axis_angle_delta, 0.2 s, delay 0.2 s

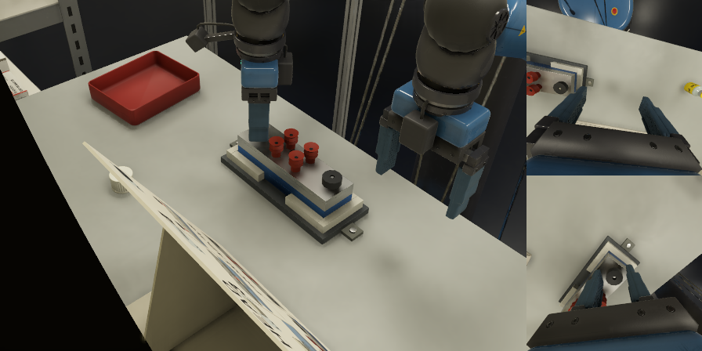R 441 -66 77, 0 -1 -100, -67 -74 1, 42. L 424 207 130, 0 0 -100, 0 100 0, 94. Base. Camera 920 455 608, -51 -54 -67, -73 68 1

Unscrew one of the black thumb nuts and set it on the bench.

right position: 0.0 0.0 0.1; rotation: 0.00 0.00 -1.00 28.4
base: 0.0 0.0 0.0
